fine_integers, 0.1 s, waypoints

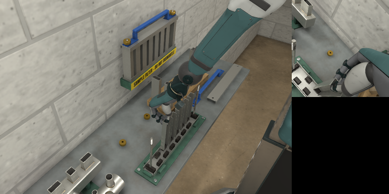R 207 -455 168, 3 22 -98, 16 -97 -21, 0, tips 15 34 125, 21 46 119, 5 44 115. Base. Camera 741 -149 844, -60 -43 -67, -58 81 0
20728,-45495,16831,-29170,-2238,-623,0,1463,3406,12533,2060,4601,11907,454,4414,11489,0,0,0

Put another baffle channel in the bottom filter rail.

20732,-45496,16533,-29120,-2283,-663,0,1564,5238,11945,2063,4248,11794,525,3906,11122,54,0,-8
